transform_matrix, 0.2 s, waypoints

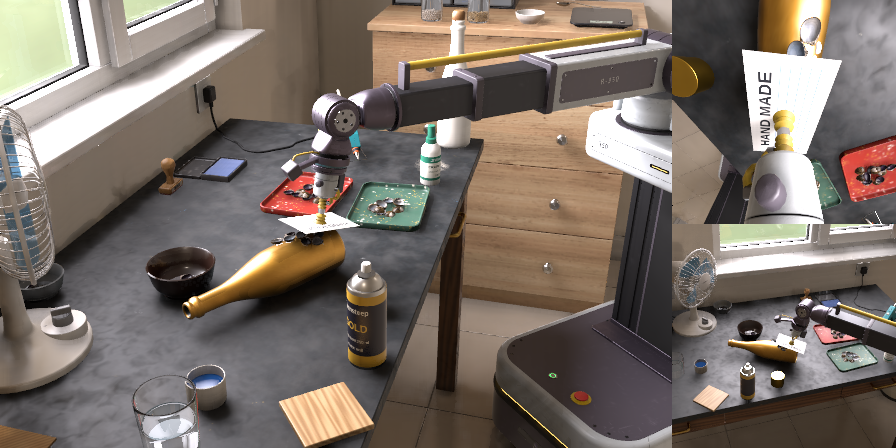R 843 -17 96, 23 6 -97, 55 -83 8, 0. Camera 1363 1081 716, -40 -80 -46, -89 46 -3
matrix: 0.805 0.546 0.230 0.843 0.549 -0.834 0.058 -0.017 0.224 0.080 -0.971 0.096; gripper: 0.000

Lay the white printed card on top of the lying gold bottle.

matrix: 0.803 0.546 0.239 0.843 0.549 -0.834 0.059 -0.017 0.231 0.084 -0.969 0.090
